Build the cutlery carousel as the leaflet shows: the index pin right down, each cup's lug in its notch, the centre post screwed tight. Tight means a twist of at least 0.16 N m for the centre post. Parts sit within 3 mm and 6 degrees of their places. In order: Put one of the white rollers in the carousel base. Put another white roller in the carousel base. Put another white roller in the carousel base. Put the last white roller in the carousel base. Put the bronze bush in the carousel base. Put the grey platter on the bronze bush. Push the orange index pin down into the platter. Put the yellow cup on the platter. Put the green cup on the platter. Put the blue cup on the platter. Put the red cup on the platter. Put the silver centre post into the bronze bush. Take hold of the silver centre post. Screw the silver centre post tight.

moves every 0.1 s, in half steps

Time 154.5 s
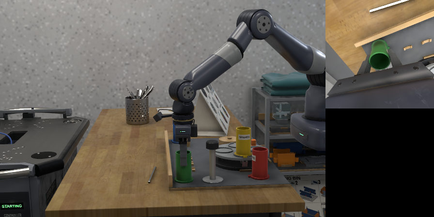C510 R514611622500600500506500600049e576503652

hold
hold
R504484502
R507472502
R508464503
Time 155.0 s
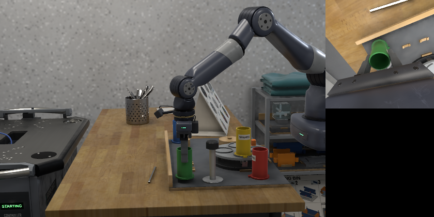C510 R514607622500600500506500600049e577501652

R507462505
R505454506
R507448507
R507450513499496499500
R509462519499490499500
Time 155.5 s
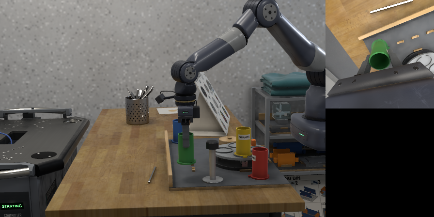C510 R516595624501600500504500600049e581493655

R510476523500482500500
R510486523500474500500
R510494523500472500500
R510496526500472500500
R510496529500472500500
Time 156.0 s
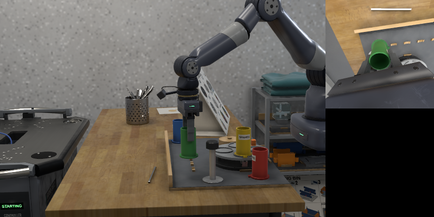C510 R518593630501600500479500598049e583489658

R510496529500472500500
R512496527500472500500
R512496525500472500500
R512498527500472500500
R512496527500472500500
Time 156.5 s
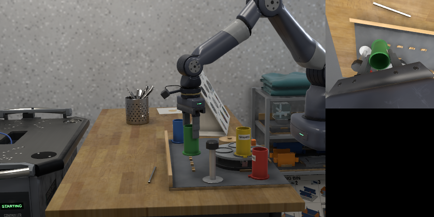C510 R521592637501600500454500589049e585485662

R513496526500472500500
R513498526500472500500
R513498526500472500500
R515496525500472500500
R516496523500472500500
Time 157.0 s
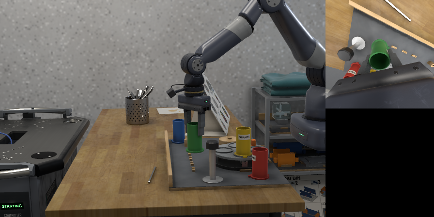C510 R524592644501600500432500573049e587482665

R516498523500472500500
R516498523500474500500
R517498522500474500500
R519498521500474500500
R519496521500474500500
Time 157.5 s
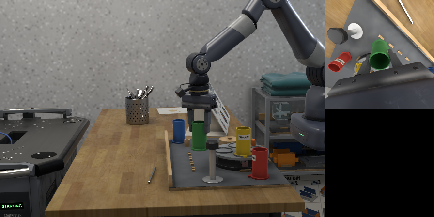C510 R529592650501600500415500553049e590479668

R520496519500474500500
R522498518500472500500
R522498518500472500500
R522498518500474500500
R523498517500474500500
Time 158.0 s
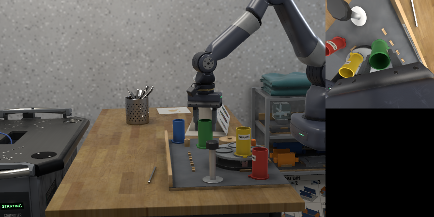C510 R534592654501600500404500530049e593476671

R522496515500474500500
R523498517500474500500
R523498517500474500500
R522498518500474500500
R522500518500474500500
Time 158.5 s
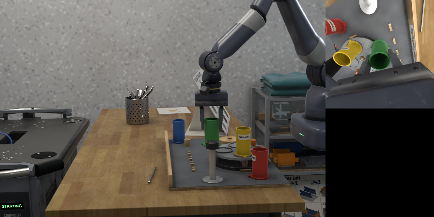C510 R540592658501600501400501505049e597473673

R523500519500472500500
R522498518500472500500
R523498517500474500500
R523498517500474500500
R523496517500474500500
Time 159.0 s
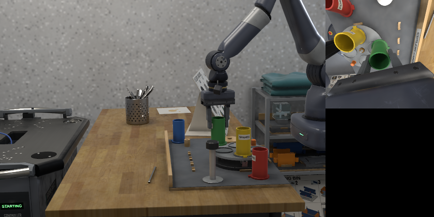C510 R546592663500600501402500479049e600470675

R523498517500474500500
R521500516500476500500
R518500513500478500500
R514502509500484500500
R508504506500490500500
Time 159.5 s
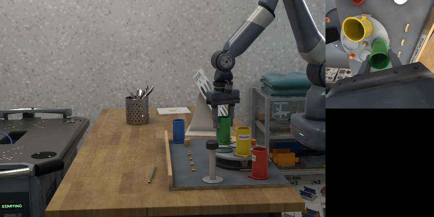C510 R551592666500600501408500460049e603468677

R507510505
R504516504500498500500
R501518501
R501516501
R501510501
